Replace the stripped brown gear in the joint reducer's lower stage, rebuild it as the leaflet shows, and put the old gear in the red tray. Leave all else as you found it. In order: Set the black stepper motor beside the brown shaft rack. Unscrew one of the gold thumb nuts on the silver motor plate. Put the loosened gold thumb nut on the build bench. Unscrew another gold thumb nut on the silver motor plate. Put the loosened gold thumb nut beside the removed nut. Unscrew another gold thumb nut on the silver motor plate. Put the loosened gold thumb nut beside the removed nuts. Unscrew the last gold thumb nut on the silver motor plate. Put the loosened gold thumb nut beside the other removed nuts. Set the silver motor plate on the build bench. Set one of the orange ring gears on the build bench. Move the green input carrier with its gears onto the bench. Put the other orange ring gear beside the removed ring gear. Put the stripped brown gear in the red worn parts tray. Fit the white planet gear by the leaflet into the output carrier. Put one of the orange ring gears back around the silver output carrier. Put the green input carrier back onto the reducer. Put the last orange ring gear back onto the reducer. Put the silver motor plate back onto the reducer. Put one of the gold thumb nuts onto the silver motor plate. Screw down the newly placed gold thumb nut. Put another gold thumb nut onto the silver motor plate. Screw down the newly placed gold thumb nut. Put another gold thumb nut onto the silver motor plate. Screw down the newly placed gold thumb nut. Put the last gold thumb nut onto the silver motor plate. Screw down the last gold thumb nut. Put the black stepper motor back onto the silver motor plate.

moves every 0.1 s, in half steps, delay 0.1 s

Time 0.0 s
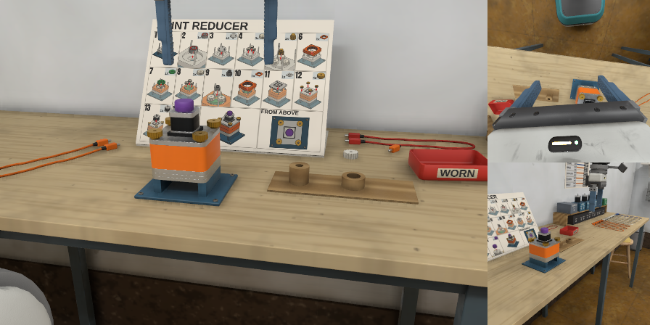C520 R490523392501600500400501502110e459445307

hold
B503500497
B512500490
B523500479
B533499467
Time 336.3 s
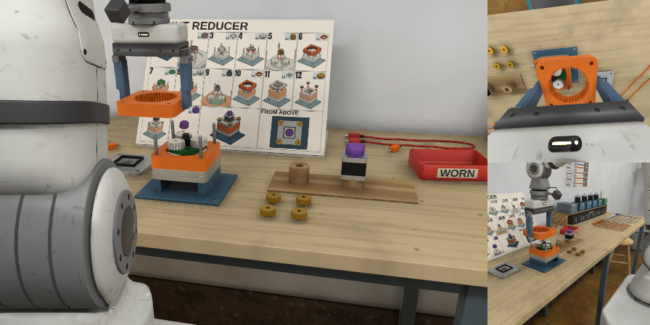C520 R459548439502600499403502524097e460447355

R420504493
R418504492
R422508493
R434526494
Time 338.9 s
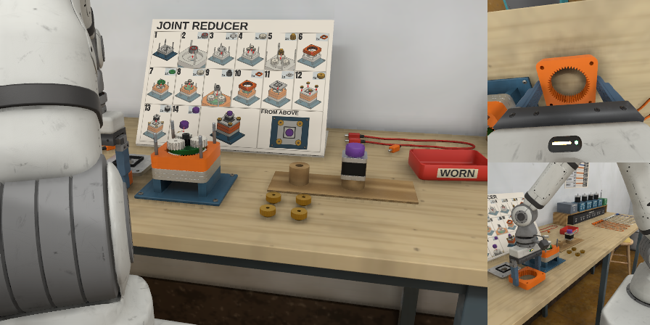C520 R433583437501600499403501524097e449455375

hold
R500502500
R500504498
R500504498
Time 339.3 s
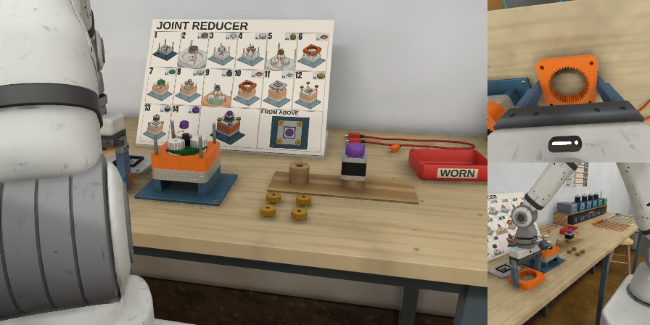C520 R433583437501600499403501524097e449455375

R500504498
R500498500
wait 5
R500500498500500500514
hold
hold
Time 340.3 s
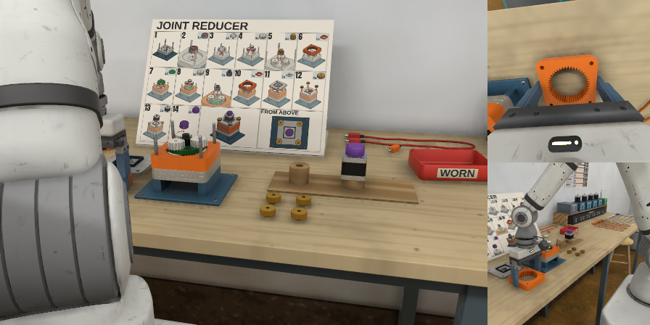C520 R433584437501600499403501524097e449455375

hold
hold
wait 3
R500486500
R500470500
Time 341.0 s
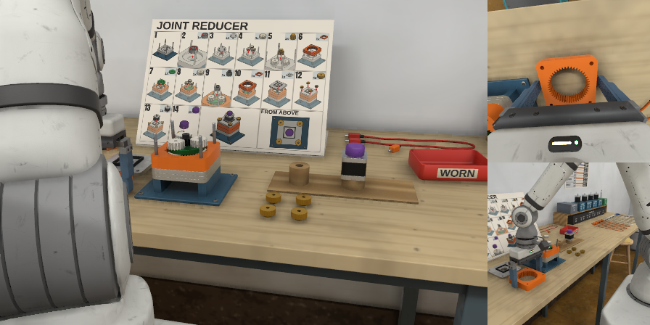C520 R433584437501600499403501524110e449455375

R500450500
R500436500
R502424500
R502416500
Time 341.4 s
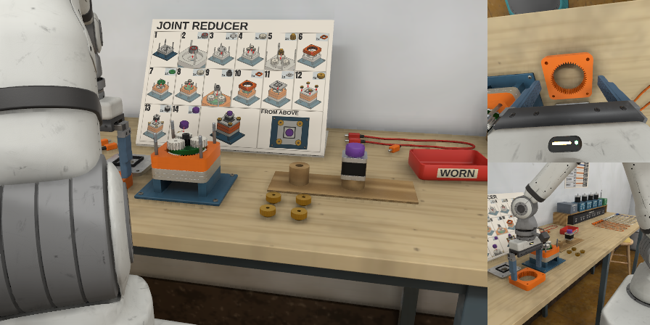C520 R433575437501600499403501524110e450453369

R502412502
R506414503
R526424501
R546438501
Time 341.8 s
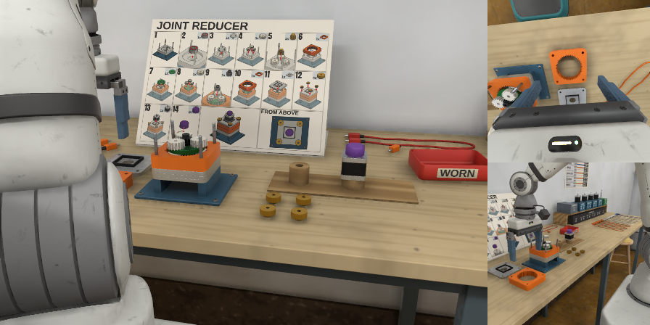C520 R434557437501600500403501524110e453449360

R566464504
R578486505
R586498506
R590498508
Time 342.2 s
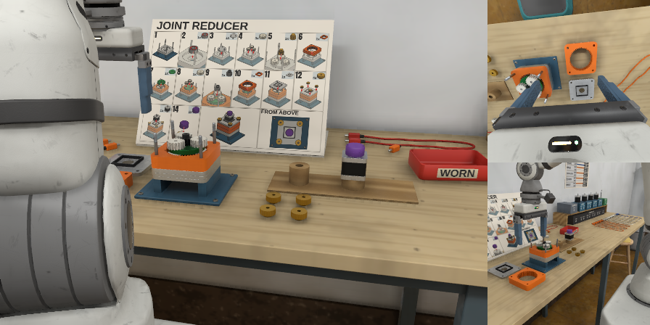C520 R446549438501600499403501524110e457447355

R588500508
R585502510
R578508507
R568514506
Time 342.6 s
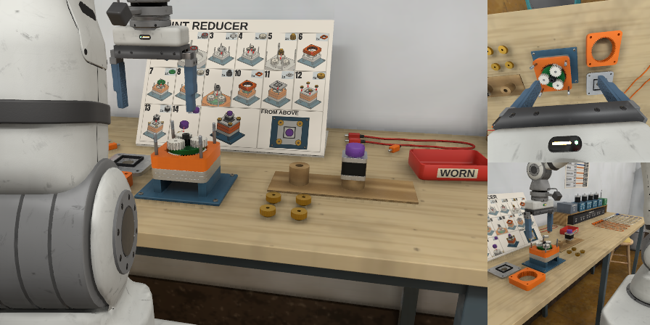C520 R464549439501600499403501524110e461447356

R542524503
R518528502
R504518498
R500506500
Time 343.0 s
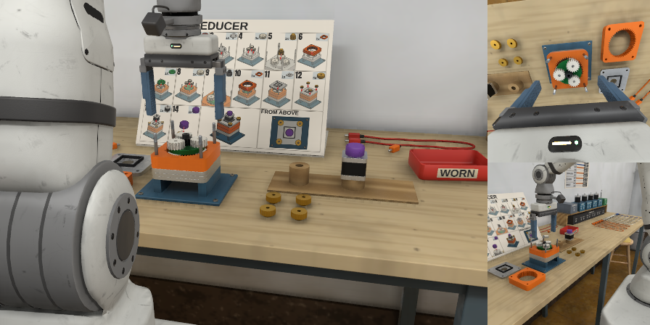C520 R473553440501600499403501524110e464448359

hold
hold
R500500500500494500495
R500500498500486500500
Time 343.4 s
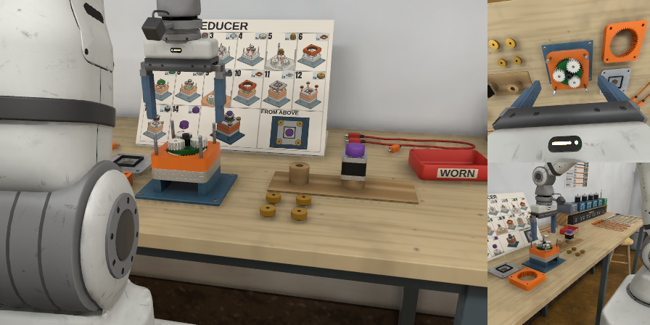C520 R473554440501600499403501524110e464449359

R500500498500478500500
R502500500500472500495
R502500500500468500500
R502502500500464500495
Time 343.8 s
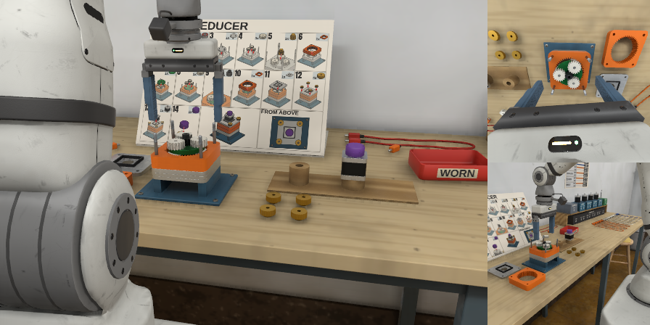C520 R473554440501600500401501510100e464448359

R502502500500462500500
R502502500500462500495
R502500500500462500500
R502500500500462500495
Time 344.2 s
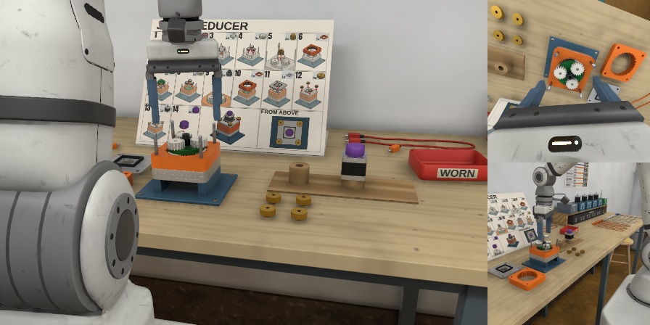C520 R474554440501600500401501484090e464449360

R502500498500460500500
R502502498500460500495
R500500498500462500500
R500500500500462500500
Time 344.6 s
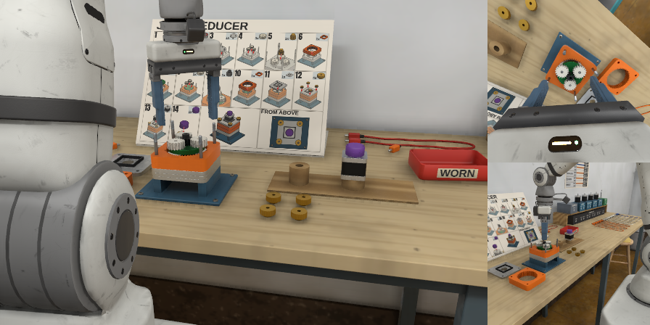C520 R474554440501600500410501457080e464449360

R502500500500462500500
R502502500500462500500
R502502500500462500500
R500502500500462500503
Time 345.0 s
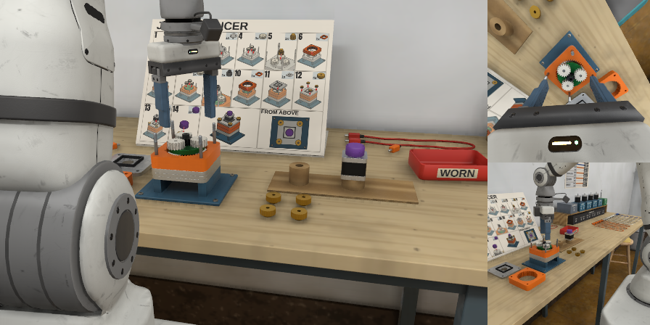C520 R474555440501600500425501434080e464449360

R500500500500462500500
R500500498500462500500
R502502498500462500496
R502502500500462500500
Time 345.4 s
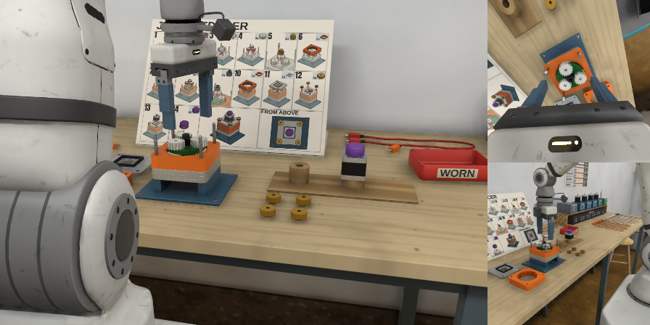C520 R474555440501600501445501416083e464449360

R502502500500462500500
R502506500500464500500
R502524498500474500500
R500542498500484500500
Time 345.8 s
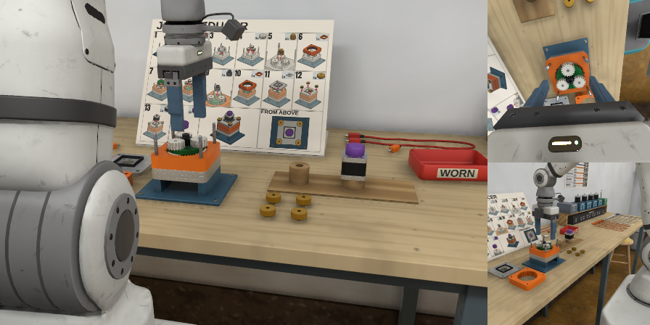C520 R475556440501600501469501405078e464449360

R500546500
R500536500
R500520500
hold
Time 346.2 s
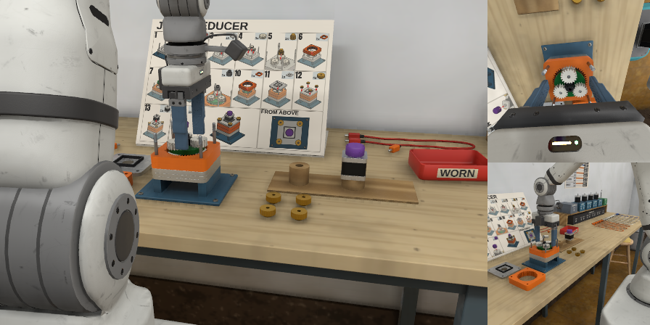C520 R475564439501600501476501403078e465450364

R500500500
hold
hold
R500502500
R498504500
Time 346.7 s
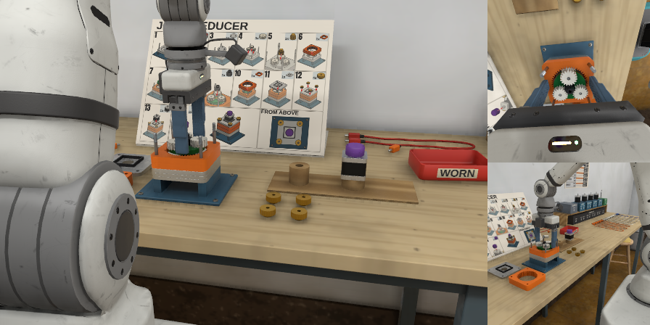C520 R475565439501600501476501403078e465450365

R498506500
R498506498
R498506498
R498506498
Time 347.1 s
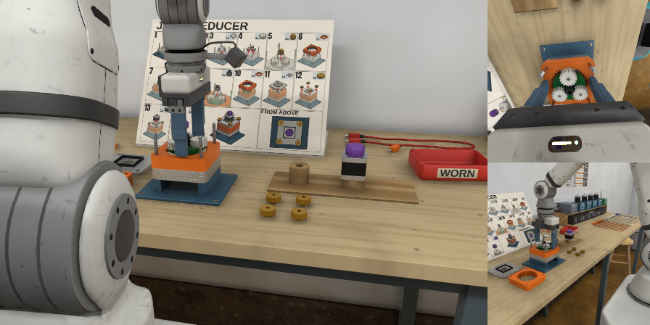C520 R475566439501600501476501403078e465451365

R498504500
hold
hold
R500500500500500500494
hold
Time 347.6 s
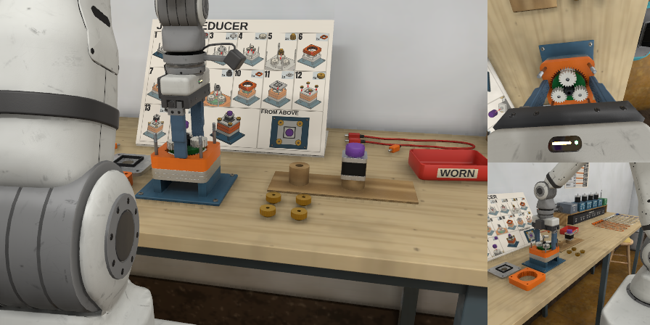C520 R475566439501600501476501403078e465451366

R500500502
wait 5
R500500500500500500495
hold
hold
hold
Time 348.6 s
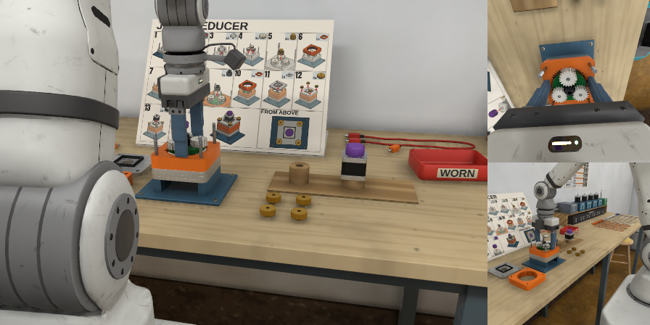C520 R475566439501600501476501403072e465451366

hold
R500500500500500500495
hold
R500500500500500500495
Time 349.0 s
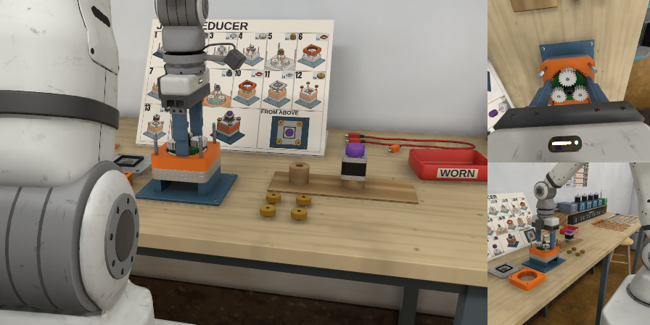C520 R475567439501600501476501403063e465451366

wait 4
R500498500
R500496500
R500492500
R500492498
R500492498
R500492498
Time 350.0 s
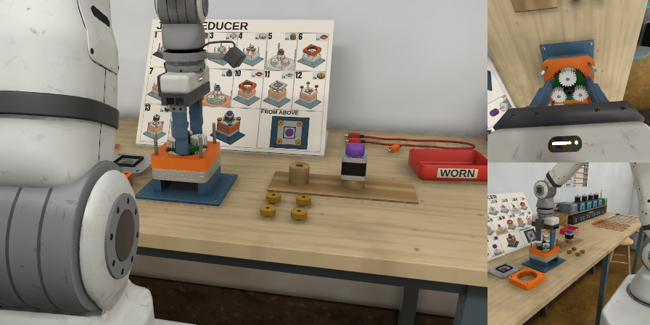C520 R475566439501600501476501403063e465451365

R500492500
R500492500
R500492500
R500490500
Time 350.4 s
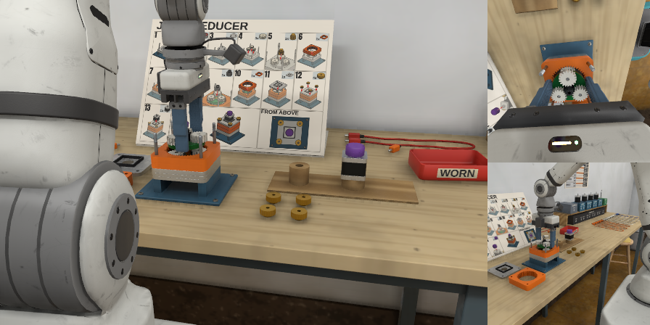C520 R475564439501600501476501403063e465450364

hold
R500496502
hold
R500498500
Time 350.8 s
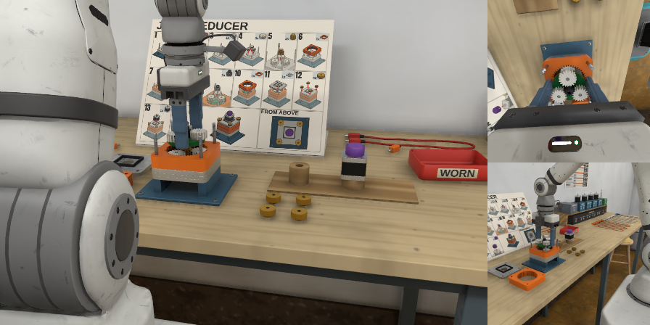C520 R475563439501600501476501403063e465450364

hold
R500494498
R500488498
R500478500
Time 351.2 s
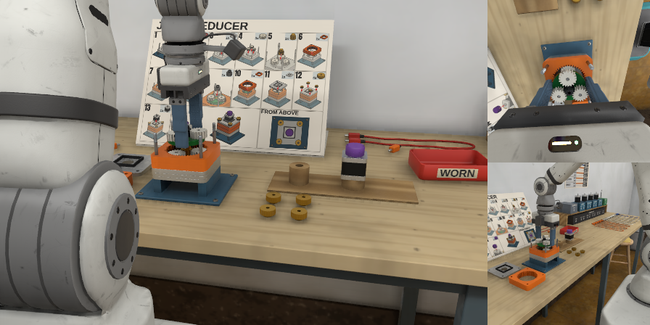C520 R475562439501600501476501403063e465450364

R498468500
R502460498
R511456493
R528462487
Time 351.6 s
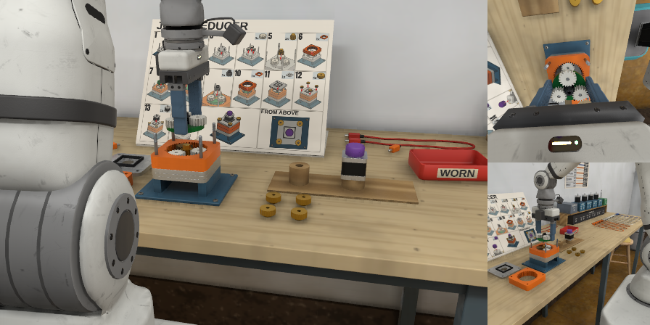C520 R475556439501600501476501403063e464449360

R545478477
R560490471
R564498467
R564500467
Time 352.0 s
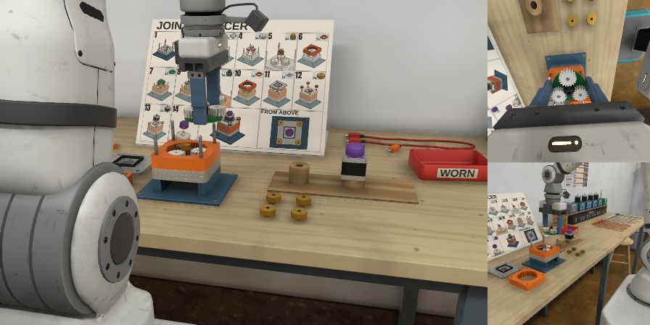C520 R485552434500600501476501403063e466447355

R562502467
R562502467
R562502467
R562502467
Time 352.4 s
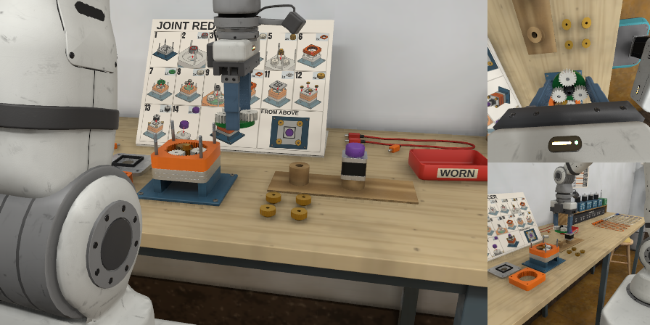C520 R497552428500600501476501403063e468447352

R562502467
R562500467
R562500465
R562500465
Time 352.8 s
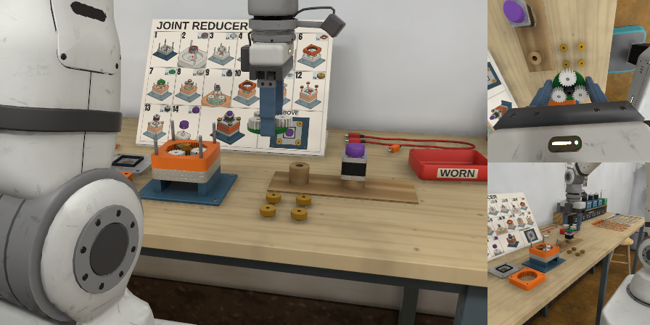C520 R510553421500600501476501403063e471447350

R562500467
R564500467
R564502467
R564502467
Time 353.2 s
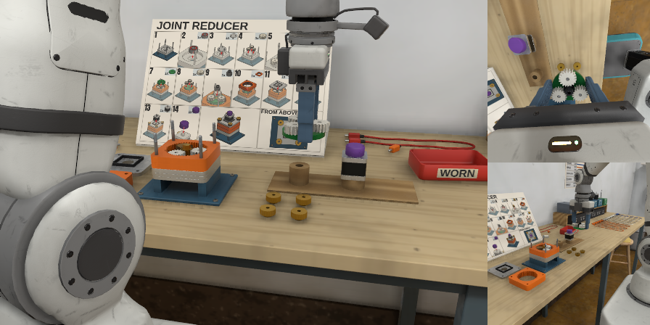C520 R523553414500600501476501403063e474447350

R564500469
R562504469
R560514469
R547532475
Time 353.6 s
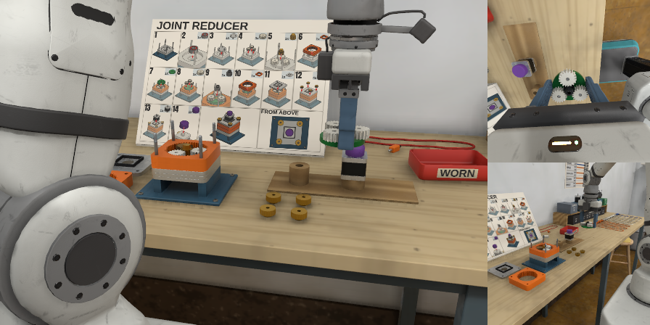C520 R536554408500600501476501403063e479448350

R528552485
R509566495
R502570500
R500568500
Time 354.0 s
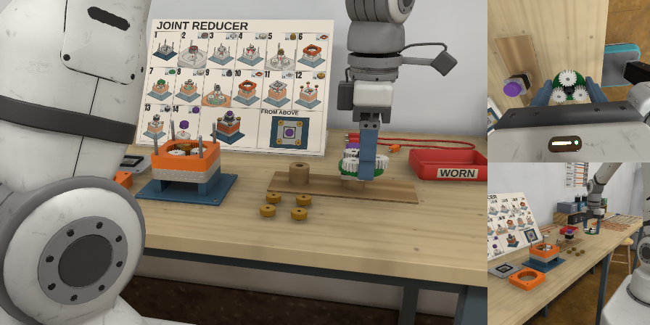C520 R541565405500600501476501403063e485450353

R500562498
R500552498
R500542500
R500534500
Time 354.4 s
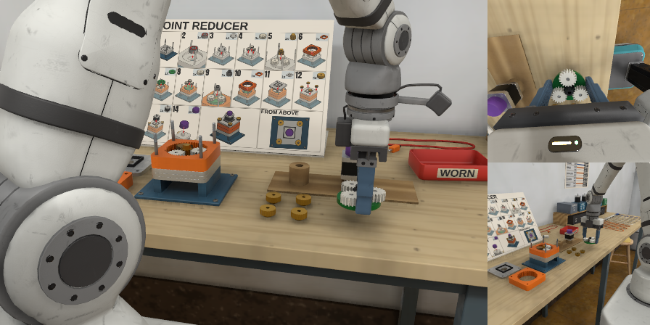C520 R542577405501600501476501403063e491453359

R500524500
R500514500
hold
R500500500
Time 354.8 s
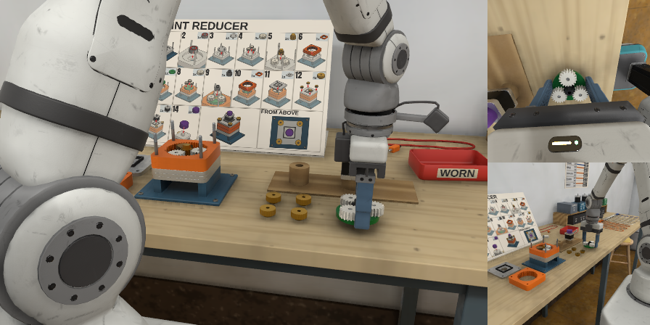C520 R542582405501600501476501403063e494455361

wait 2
R500500500
R500502500
R498504500
R498504500
R498504500
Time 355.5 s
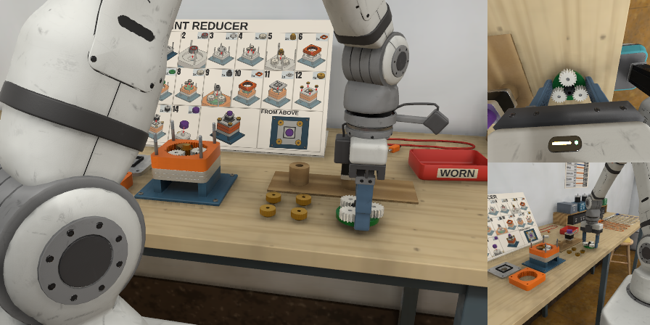C520 R542583405501600501476501403063e494455362

R500504500
R500504500
R500504500
R500504500
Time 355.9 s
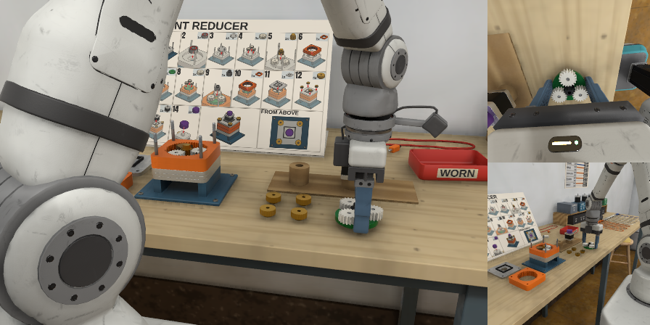C520 R541584405501600501476501403063e495456362

R500504500
R500504500
R500504500
R500498500
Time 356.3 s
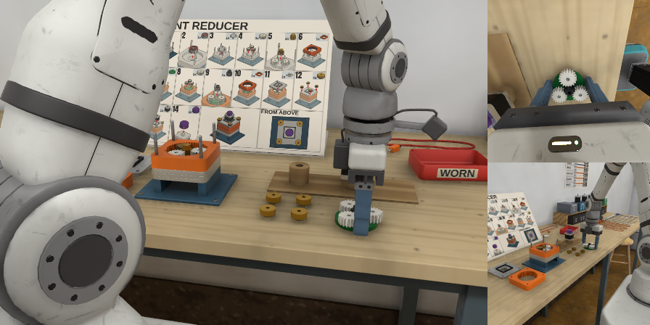C520 R541585405501600501476501403063e495456363

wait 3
R500500500
hold
R500500500500500500515
hold
hold
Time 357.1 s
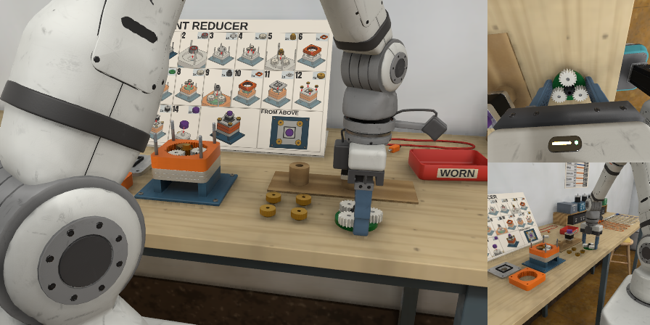C520 R541585405501600501476501403069e495456363

hold
hold
hold
R500488500
R502476500
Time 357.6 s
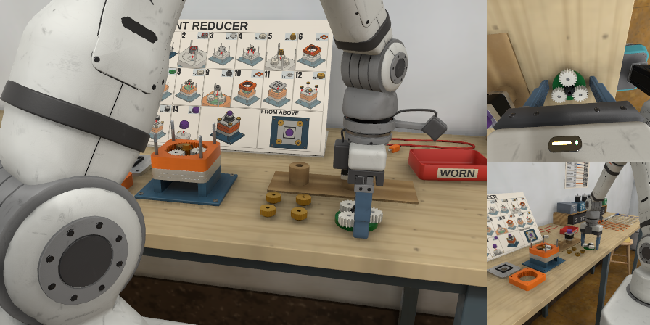C520 R541585405501600501476501403078e495456363

R502462498
R500456498
R500458500
R498468502
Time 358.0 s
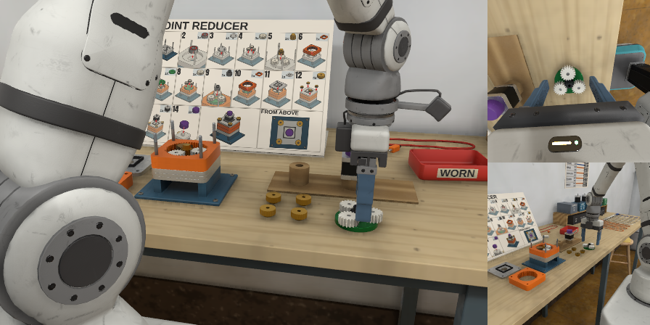C520 R542577405501600501476501403078e492454359

R500482500
hold
hold
hold
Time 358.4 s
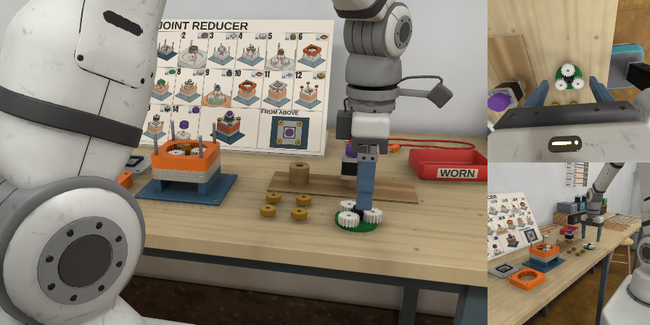C520 R542574405501600501476501403078e490453358

R494486503500504500532
R485470506500510500500
R479450510500518500500
R474438513500524500500
R470428519500530500500
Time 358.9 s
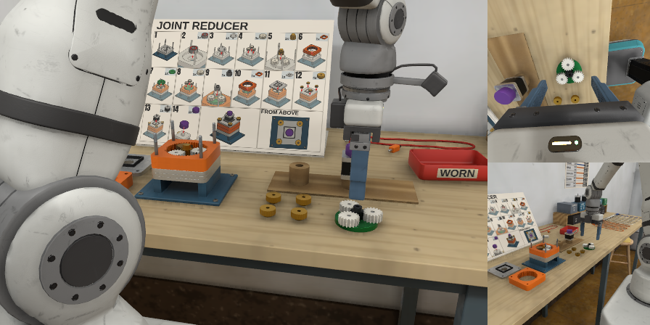C520 R539568406501600501470501405090e486451355

R461426522500534500500
R451438524500536500500
R442456528500538502500
R436476531500540502500
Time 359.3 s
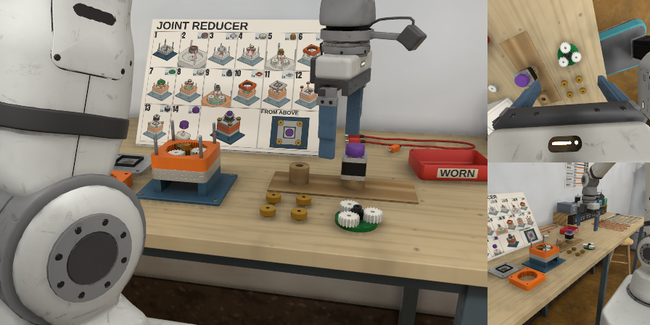C520 R531554410502600501449502414110e478448350

R436488535500540502500
R434496535500540500500
R433500537500540500500
R433500537500540500500
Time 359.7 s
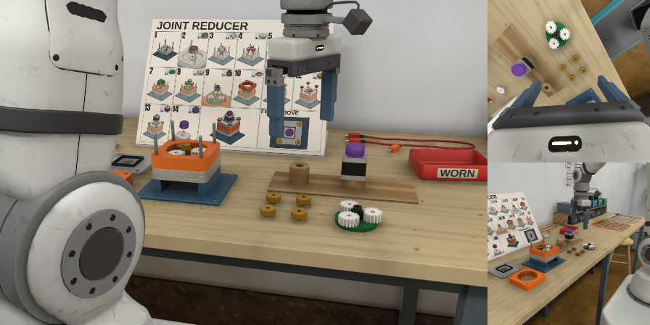C520 R518551417501600500427501432110e473447349

R434500535500540502500
R436498535502540502500
R436498535502540500500
R433498537500540500500
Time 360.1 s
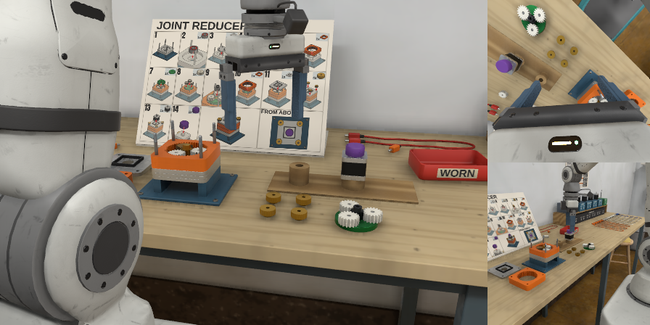C520 R504551424501600500410501456110e470447351

R431498536500540502500
R432498534500540502500
R430498530502540500500
R430500530502540500500
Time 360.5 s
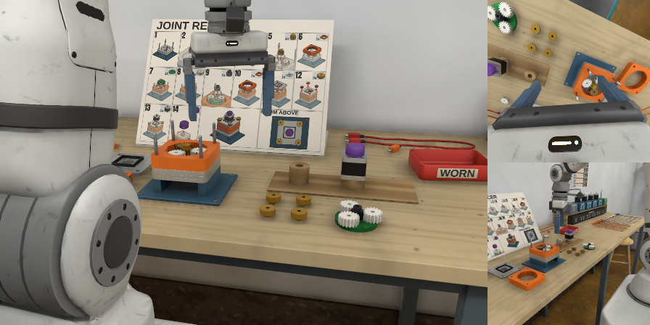C520 R491550432501600499402501483110e467447353

R432502532500540502500
R440506531500538502500
R451512526500534500500
R470522515500524500500
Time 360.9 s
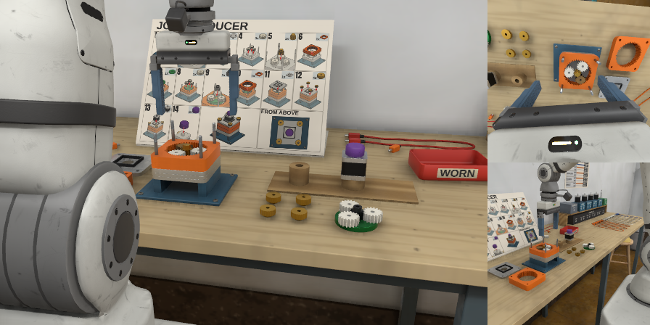C520 R477551438501600499401501511110e464448357

R489528507502514502500
R500520502502506502500
hold
R500500500500500500500
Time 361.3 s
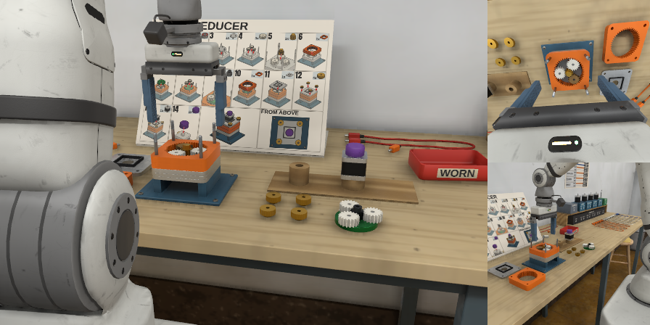C520 R473555440501600499403501523110e464449360

hold
R500502500
R500512498
R500526498
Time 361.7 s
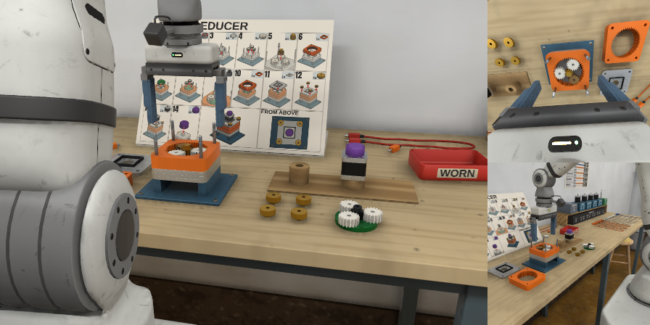C520 R473556441501600499403501523110e464449360

R498536498
R498538500
R498540498
R500542498
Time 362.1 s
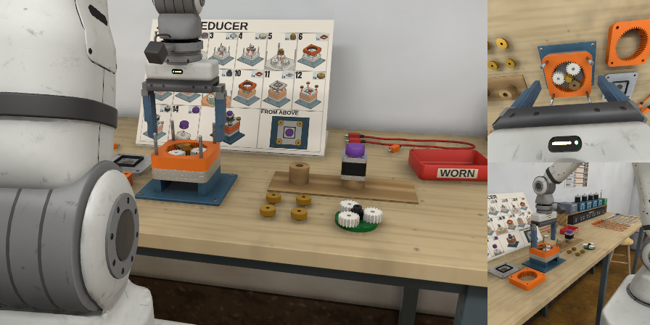C520 R473563440501600499403501523110e464450364

R500538500
R500532500
R500518500
hold
